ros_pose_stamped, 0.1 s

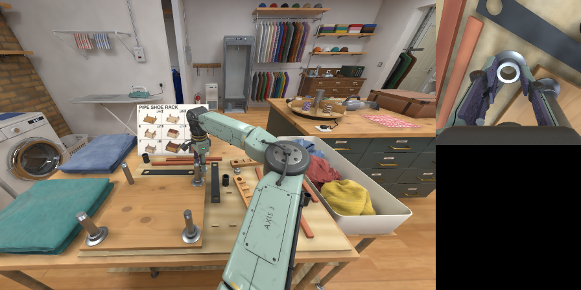R 782 -122 62, 0 0 -100, -98 -20 0, 32. Base. Camera 241 -28 510, 81 -26 -52, -31 -95 0
pose: {position: {x: 0.7823, y: -0.1217, z: 0.0621}, orientation: {x: -0.775, y: 0.632, z: 0.000, w: 0.002}}
gripper: {position: 0.0319}
base: {forward: 0.0000, left: 0.0000, turn_left: 0.000}

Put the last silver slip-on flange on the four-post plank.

pose: {position: {x: 0.7834, y: -0.0794, z: 0.0951}, orientation: {x: -0.776, y: 0.631, z: 0.001, w: 0.002}}
gripper: {position: 0.0000}
